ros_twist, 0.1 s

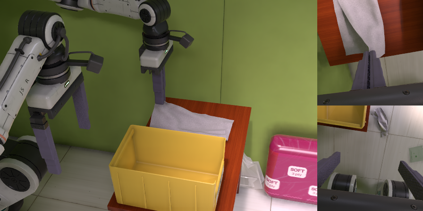R 371 32 553, 0 0 -100, 0 -100 0, 128. L 462 367 447, 0 0 -100, -4 -100 0, 2. Camera 752 -518 1107, -26 76 -59, 96 28 -6

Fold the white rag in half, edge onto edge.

right_twist: {linear: {x: 0.000, y: 0.000, z: 0.000}, angular: {x: 0.00, y: 0.00, z: 0.00}}
right_gripper: {position: 0.128}
left_twist: {linear: {x: -0.002, y: 0.019, z: -0.007}, angular: {x: 0.04, y: -0.02, z: 0.00}}
left_gripper: {position: 0.000}
